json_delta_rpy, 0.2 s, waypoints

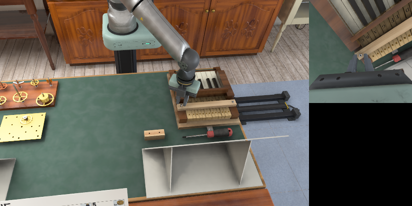R 576 218 87, 0 0 -100, 50 87 0, 19. Base. Camera 1243 6 891, -64 9 -76, 12 99 2

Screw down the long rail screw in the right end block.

{"arm": {"position": {"x": 0.2, "y": -1.1, "z": -7.5}, "rotation": {"roll": 0.0, "pitch": 0.0, "yaw": 12.7}}}
